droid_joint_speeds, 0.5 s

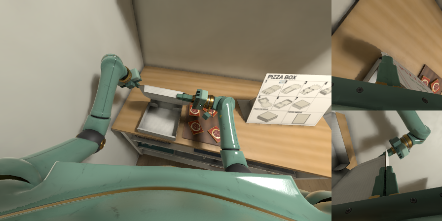R joints 14 1 0 91 117 -95 -149, 451 -42 1102, 19 98 0, -17 4 99, 2. L joints 31 9 -12 98 60 -118 73, 547 185 1072, 44 -19 -88, 21 -93 30, 0. Torso joints 488. Base. Camera 96 4 1513, 55 3 -83, 5 -100 0

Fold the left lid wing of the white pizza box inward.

[0.00, 0.00, 0.00, 0.00, 0.00, 0.00, 0.00, 1.00, -0.10, 0.01, 0.00, 0.13, 0.01, -0.04, 0.04, 1.00, 0.000, 0.000, 0.000, 0.000]
